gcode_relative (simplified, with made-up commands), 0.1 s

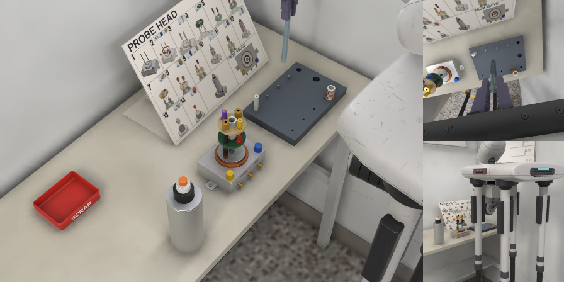R 666 -214 307, 0 0 -100, 10 -99 0, 13. Base. Camera -97 766 1258, 48 -45 -76, -70 -72 -1

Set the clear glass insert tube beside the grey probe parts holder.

G91 G1 X5.3 Y-18.5 Z-12.9 A0.0 B0.0 C0.0 S10.0
